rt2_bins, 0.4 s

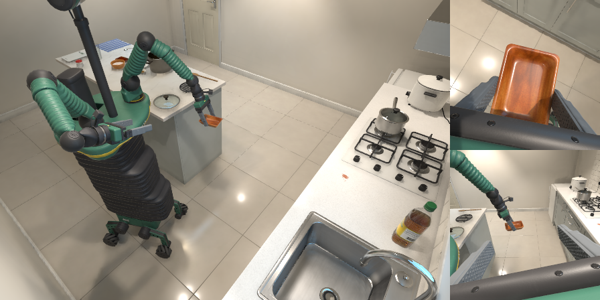R 394 -313 1415, 40 86 -31, 92 -35 18, 110. L 535 209 1095, 37 -7 -93, -20 -98 0, 88. Base. Camera 916 -1061 2054, -16 72 -68, 98 22 0

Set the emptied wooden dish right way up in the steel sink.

0 128 128 128 128 128 128 0 128 128 128 128 128 128 81 148 108 123
